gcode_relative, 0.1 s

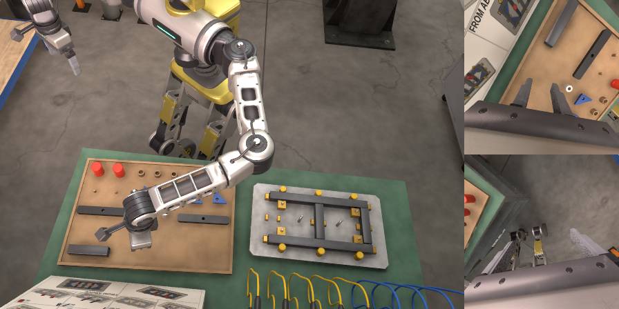R 343 -213 226, 0 0 -100, 0 -100 0, 110. L 545 316 98, 13 -16 -98, -54 -84 7, 38. Base. Camera 639 666 1032, -42 -31 -85, -66 75 6

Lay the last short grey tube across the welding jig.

T2 G91 G1 X18.4 Y-15.8 Z0.5 A0.0 B-0.8 C-3.0 S43.6
